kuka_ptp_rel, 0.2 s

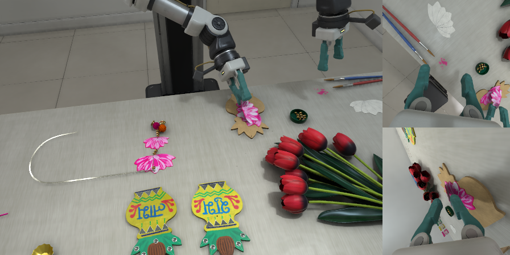R joints 13 101 65 81 14 -47 7, 595 98 796, 80 26 -55, -52 -17 -84, 16. L joints 1 54 -19 86 19 29 8, 558 329 855, 22 15 -97, 57 -82 1, 61. Torso joints 661. Camera 1174 -99 1311, -69 7 -72, 14 99 -3

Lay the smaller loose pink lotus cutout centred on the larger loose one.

R: GRIP(16.0)
